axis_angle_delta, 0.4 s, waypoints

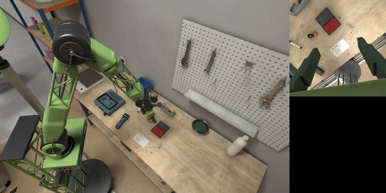R 685 116 365, 28 8 -96, 26 -96 0, 80. Base. Camera 582 -495 1299, 5 65 -76, 100 -9 0

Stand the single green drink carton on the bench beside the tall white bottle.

position: -8.1 -0.6 5.1; rotation: -0.03 0.13 -0.99 10.7
base: 0.0 0.0 0.0
